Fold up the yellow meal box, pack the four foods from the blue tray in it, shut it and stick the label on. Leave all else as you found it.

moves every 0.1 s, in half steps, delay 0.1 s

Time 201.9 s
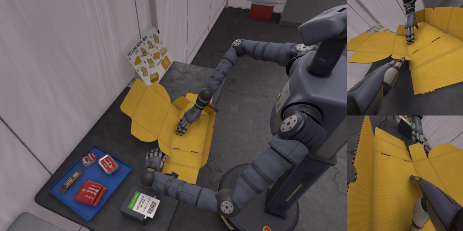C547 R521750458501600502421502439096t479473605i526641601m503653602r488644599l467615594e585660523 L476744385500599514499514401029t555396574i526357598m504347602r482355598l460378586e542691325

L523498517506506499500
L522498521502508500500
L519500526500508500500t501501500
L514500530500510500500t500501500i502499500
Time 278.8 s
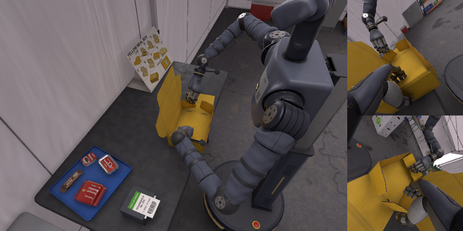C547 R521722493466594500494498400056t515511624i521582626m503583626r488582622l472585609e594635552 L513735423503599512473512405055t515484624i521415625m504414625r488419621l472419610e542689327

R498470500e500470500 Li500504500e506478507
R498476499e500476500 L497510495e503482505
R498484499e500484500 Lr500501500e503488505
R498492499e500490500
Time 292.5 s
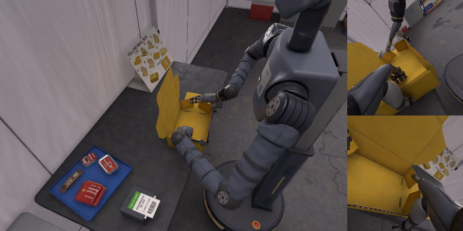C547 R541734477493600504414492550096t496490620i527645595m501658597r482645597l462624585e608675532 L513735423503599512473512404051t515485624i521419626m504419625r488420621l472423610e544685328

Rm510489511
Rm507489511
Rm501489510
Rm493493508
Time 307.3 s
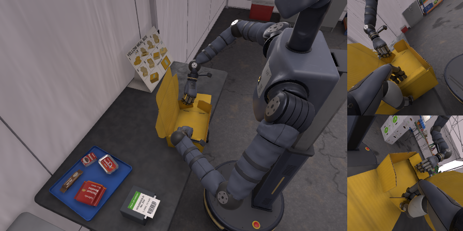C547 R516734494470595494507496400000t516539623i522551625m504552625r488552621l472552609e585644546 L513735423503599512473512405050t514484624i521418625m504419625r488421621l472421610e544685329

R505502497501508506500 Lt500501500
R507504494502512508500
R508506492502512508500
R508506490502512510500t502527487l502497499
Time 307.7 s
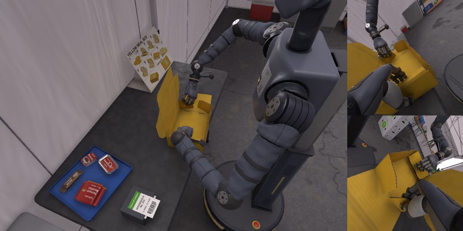C547 R517735493466594497501498400000t516539623i522551625m504552625r488552622l472552610e587644547 L513735423503599512473512405050t514485624i520419626m504420625r488421621l472421610e544685329

R508508492504514509500
R508508492502514510500 Li501502499m500501500
R506508492502514510500
R506508492502512510500
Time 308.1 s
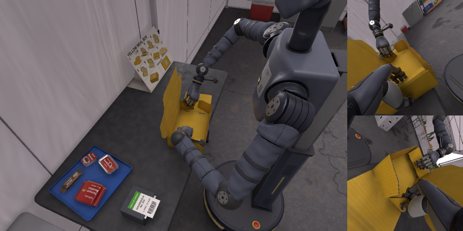C547 R518736491459591504490500400000t516539623i522551625m504552624r488552621l473551609e589643548 L513735422503599512473512405050t514485624i521419626m504421625r488421621l472421610e544685329

R504506493500510508500
R503506495499508504500 Li500502500m499500500
R501504498501506504500
Li499501500
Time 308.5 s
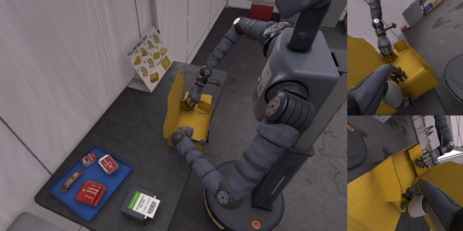C547 R518737490455589507485500401000t516539623i522551625m504552624r488552621l473551609e589642548 L513735422503599512473512405050t514485624i521420625m504420625r488421621l472421610e544685328

hold
Lm501500500
hold
R500506500
R500510500
R500512502
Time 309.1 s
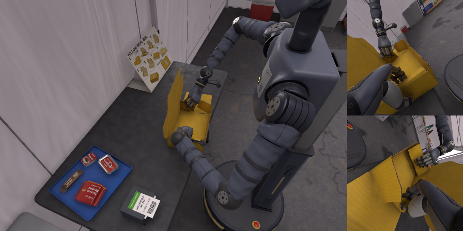C547 R518737489454588508484501401000t516539623i522551625m504552624r488551621l473551609e588641548 L513735422503599512473512405050t514485624i520419625m504420625r488421621l472421610e544685328

R500514502 Li500501500
hold
hold
R500514502
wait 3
R500516502
R500520502
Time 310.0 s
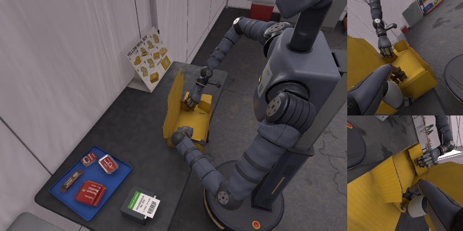C547 R518737489454588508484501401000t516539623i522551625m504552624r488551621l473551609e588642548 L513735422502599512473512405051t514485624i520419625m504420625r488421621l472421610e544685329

R500522502t503528486i497486493m501494497r500497499l500499499 Li501501500
hold
hold
R499520504
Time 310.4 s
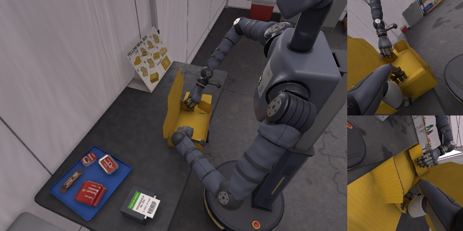C547 R519737489453588508484500401000t513540623i517552624m504552624r487552622l471551609e588642548 L513735422502599512473512405051t514485624i521419626m504420625r488421621l472421610e544685329

hold
R497520505
Lm499500500
Li500501500
Lm499500501
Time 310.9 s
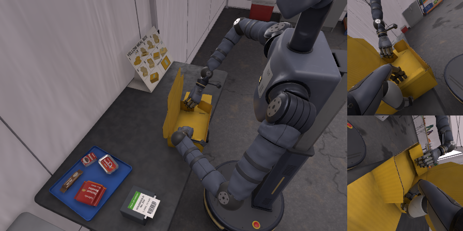C547 R519737489453588508485500401000t513541623i517552624m504552624r487552622l471551609e588642548 L513735422502599512473512405051t514485624i521419626m504420625r488421621l472421610e544685329

L497502503500498500500t500510500i500493500m500492501r500491500l500490500
R497522503 L496500501500492498500t501518500i500484500m500483501r500484500l500482497
L498498500500486498500i500482499m500481500r500485500l500484496
R497522505 L500496502500482500500m500490499r500490500
L502496501500478500500i500498499m501499499
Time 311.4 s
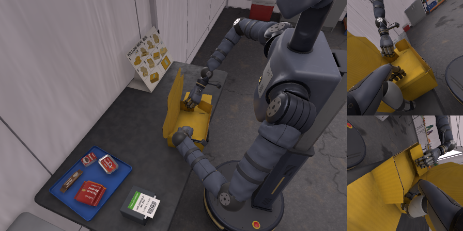C547 R519738489453588508485500401000t513541622i517553625m504552624r487552622l471551609e588642548 L513735422502599512478512403080t515500624i521405626m503405626r488407621l472406607e545685327

L504498501500476498500i500502500
L508500500500476498500
L510502500500474500500
L516504498498474500500m500502500
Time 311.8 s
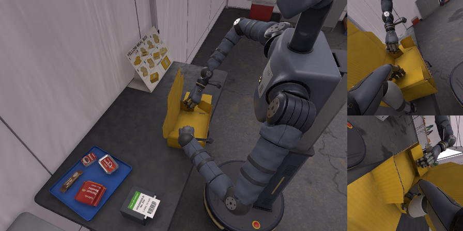C547 R519738489453588507485500401000t513541622i517553625m504552624r487552622l471551609e588643548 L516734422500599512498512401085t515503624i521403625m504402625r488403622l472403606e552686324

L524504498498474499500
L531504499498474499500m500502501
L533504500498476499500m500502501
L533504498498478499500r500502500
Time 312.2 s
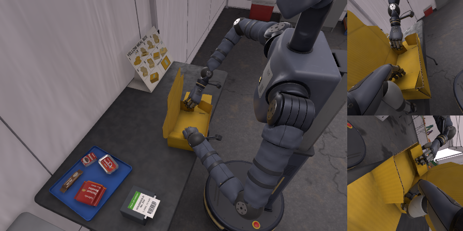C547 R519738489453588507485500401000t513541622i517553625m504553624r487552622l471551609e588643548 L521734421498599512516512402085t515503624i521403625m504403625r488402621l472403606e560688322

L530502497498482500500m500503500
L529502499498486500500
L527500500498488499500r499503501
L521500501498490499500
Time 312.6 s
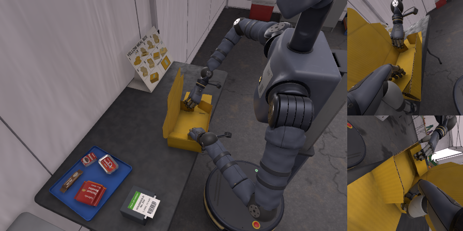C547 R519738489453588507485500401000t513541622i517553625m504553624r487552622l471551609e588643548 L528734420496599511529511405085t515503624i521403625m504404625r488402621l472403606e571690321

L515502502500492500500
L509502502r500503501
L502502501
L499502502498500499500m499500500r501503500
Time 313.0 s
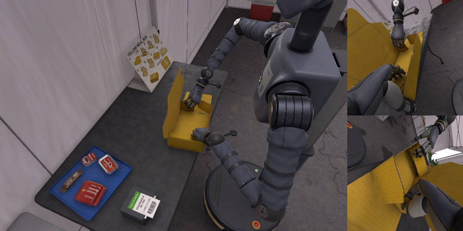C547 R519738489453588507485500401000t513541622i517553625m504553624r487552622l471551609e588643548 L532734420496599511535511407084t515503624i521403625m504405625r487402622l472403606e577691321

hold
Lm500499500r501503500
L498502507500498498500t500494500i500507500m501500500r500499500l501504502
L504502516500494498500
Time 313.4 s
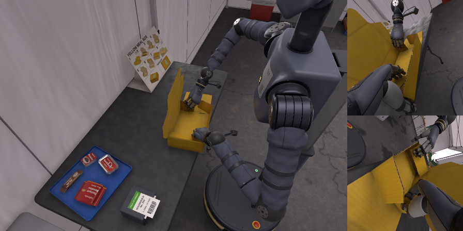C547 R519738489453588507485500401000t513541622i517553625m504553624r487552622l471551609e588643548 L533734420496599510535511407084t515503624i521403625m503405625r487403622l472403606e577691322

L505502521500490498500t500494500i500507500
L502502524498488499500t500498500i500502500l500504501
L495504520496490499500t500494501i500504501m500503500r500501500l500503501
R497524505 L487502516498494499500t500490501i500506501m500504500
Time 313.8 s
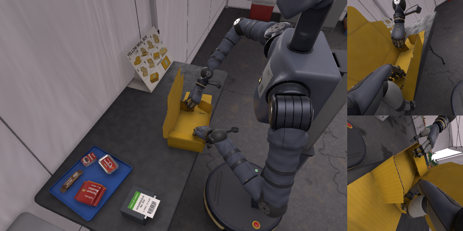C547 R519738489453588508485500401000t513541622i517553625m504553624r487552622l471551609e588643548 L534734423496600509541510409074t515497624i521411625m504405625r487402622l473408608e581694327

L482502511t500498500i500502500r500503500
L481502507i500499500m500505500r500505500
L483502506t500502500i500499500m499500500r500508500l500503500
L485502506t500502500i500499500m499505500r500507500l499500500
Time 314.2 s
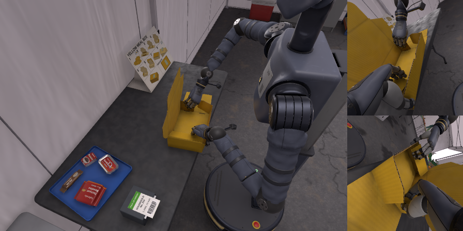C547 R519738489453588507485500401000t513541622i517553625m504553624r487552622l471551609e588643548 L532734425496600508544509410066t515492625i521414625m505408625r487405622l473410609e580695330

L487502505t500497500i500502500m499500500r500506500l500503500
L489502505t500492500i500504500m500501500r500507500
Lt500488500i500506500m500501500
Lt499491500i500503500m500501500l500501500
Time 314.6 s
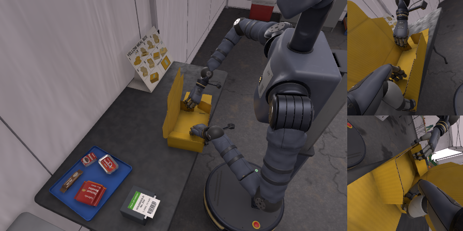C547 R519738489453588508485500401000t513541622i517553625m504553624r487552622l471551609e588643548 L530734426496600508543509410064t516492625i521416626m504411625r488412621l473414609e579695331

L495502503i500502500m500502500r500506500l500503500
Li500502500m500503500r500507500l500504500
Lt499498500i500501500m500502500r500503500
Lt499499500r500501500
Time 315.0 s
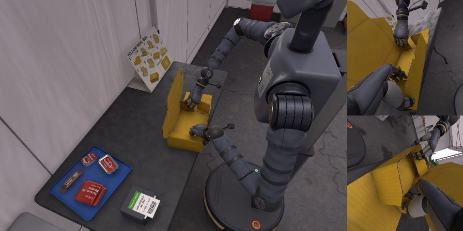C547 R519738489453588508485500401000t513541622i517553625m504553624r487552622l471551609e588643548 L530734426496600508543509410057t516488625i521419626m504413625r488415622l473417609e578695331

Li500499500
L496502499t499495500i500501500m500501500
L496502493500496500500t500490499i500504500m500502500r500501500
L497504488498494500500t499494499i500502500m500501500r500501500
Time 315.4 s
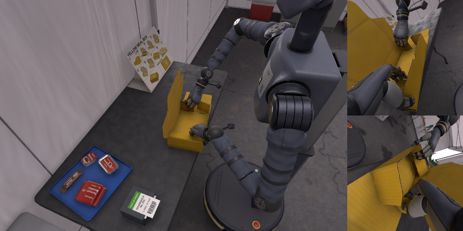C547 R519738489453588507485500401000t513541622i517553625m504553624r487552622l471551609e588643548 L530733425496600508544509411055t516487625i521420626m504414625r488415622l473418609e579695331

L497506488498492499500r499501500
L496506491497492497500r499501500
L495506495497490497500r499501500
L491506498497490497500r500501500
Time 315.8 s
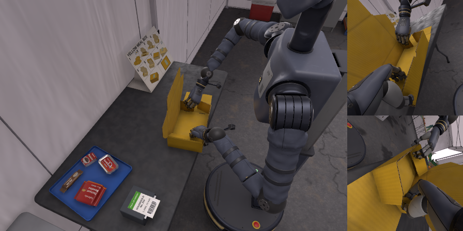C547 R519738489453588507485500401000t513541622i517553625m504553624r487552622l471551609e588643548 L530734423496600507549508413049t516482624i521421626m504415625r488413622l473418609e581695329

L491506498498490499500l500501500
L491508498498490499500t499495500i500505500m500505500
L493506496497490497500
L493506496497492497500i500504499r499501500
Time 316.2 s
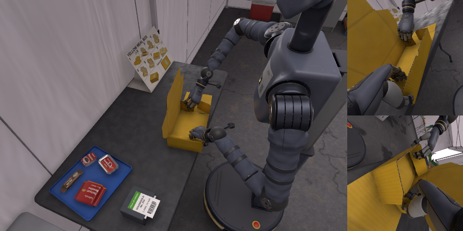C547 R519738489453588507485500401000t513541622i517553625m504553624r487552622l471551609e588643548 L530734422496600506555507417046t516481624i521424626m504417625r488412621l474417609e584696331

Lt499495499i500504499m500504499
L492504500498498500500t499495499
hold
Lt499498500m500501500
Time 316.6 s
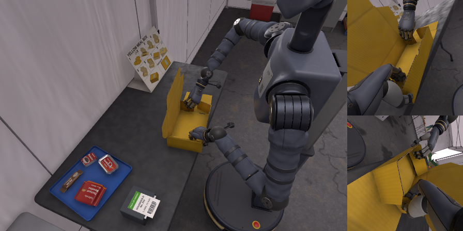C547 R519738489453588507485500401000t513541622i517553625m504553624r487552622l471551609e588643548 L529735422497600504556505418038t516478624i521428625m504422625r488412621l475416608e585696332

Lt499500500i500499500
hold
L498504499501498498500t499496499i500501500
L500506492503498495500m500501500
R499522504 L501508487504498491500t500495499i500502500
L501512487506498490500t500497500l498504501
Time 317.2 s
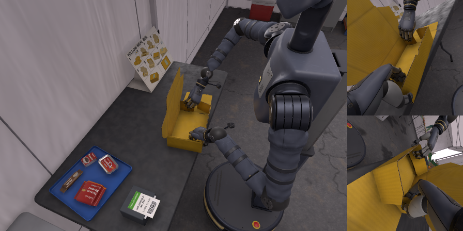C547 R519738489453588507485500401000t513541622i517553625m504553624r487552622l471551609e588643548 L530735421498600505557506418035t516476623i521429625m504423625r488412621l474415608e585696331

L500512490506498490500i500501500m500501500r500501500l498504501
L499512494504498491500t499498500i500502500m500502500r500501500
L495514495504496491500t499497500i500503500
L495514495506496490500t500495499i500503500m500502500r500501500
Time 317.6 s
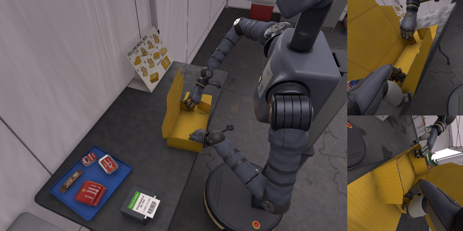C547 R519738489453588508485500401000t513541622i517553625m504553624r487552622l471551609e588643548 L530736420503599510557506418031t516473623i521430625m504424625r487413621l474412608e584694328

L495512497504496491500t500494499i500503500m500502500r500502500
R499524504 L495512497t500493498i500503499m500503500
Lt500492498i500504499m500503500
Lt500490498i500504499m500503500r500502500
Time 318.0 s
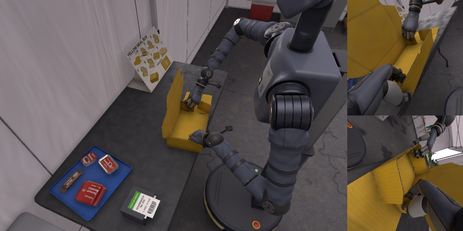C547 R519738489453588507485500401000t513541622i517553625m504553624r487552622l471551609e588643548 L530736419506599513558507419026t516472623i521434625m504427625r488415621l476412607e584694327

hold
Lt500489498i500503500m500502500r500502500l497507502
L495510495t500487496i500503499m500503499r500502500
L494510493t500486496i500504499m500503499r500503500
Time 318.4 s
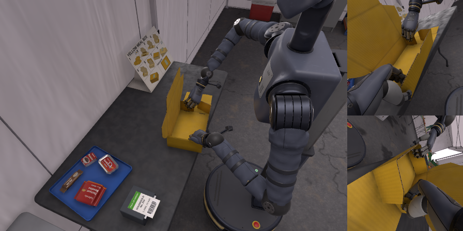C547 R519738489453588507485500401000t513541622i517553625m504553624r487552622l471551609e588643548 L530736419506599512558507419019t516469623i521439624m504430625r488416621l476411607e584694327

L494510491t500489497i500502500r500502500l497507502
L492508492t500493498i500500501m500501500
L491508490t499495499i500498501m500500501
L491508488t499498500i500497501m500499501r499501500l496507502
